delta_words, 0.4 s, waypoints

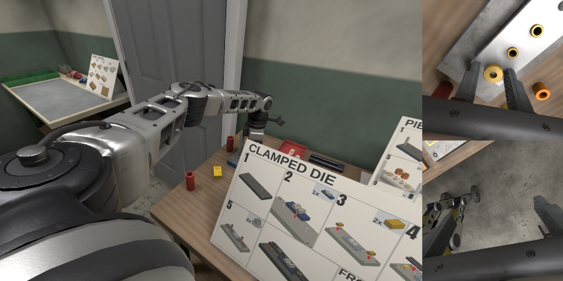R 493 154 -286, 0 100 0, 62 0 -79, 110. L 160 452 558, 0 100 0, -16 0 -99, 34. Base. Head 52 36. Camera 522, 0 58 81, 100 0 0

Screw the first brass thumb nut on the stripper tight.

R right 0 L right 1 near 1 ccw 48 E500500
